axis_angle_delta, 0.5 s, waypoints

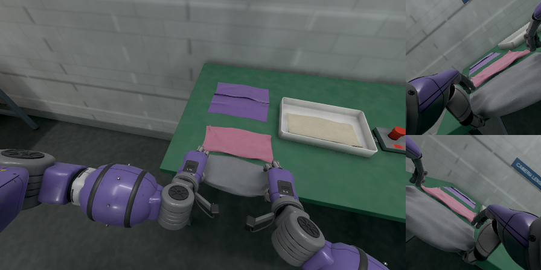R 421 -125 19, 41 0 -91, 91 0 41, 65, tips 15 7 124, 24 87 125, 7 87 125, -10 40 66. L 428 83 19, 39 0 -92, -92 0 -39, 65, tips 15 -7 125, 24 -87 125, 6 -86 125, -10 -40 66. Base. Head 12 50. Camera 140 16 540, 63 13 -77, 21 -98 0

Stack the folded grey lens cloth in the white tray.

right position: 0.1 -0.1 1.1; rotation: 0.04 1.00 0.00 3.0; gripper: 6.5; thumb: 0.0 0.0 0.0; index: 0.0 0.0 0.0; middle: 0.0 0.0 0.0; ring: 0.0 0.0 0.0
left position: 0.1 0.0 0.9; rotation: -0.03 1.00 0.02 2.3; gripper: 6.5; thumb: 0.0 0.0 -0.1; index: 0.0 0.0 0.0; middle: 0.0 0.0 0.0; ring: 0.0 0.0 0.0
base: 0.0 0.0 0.0
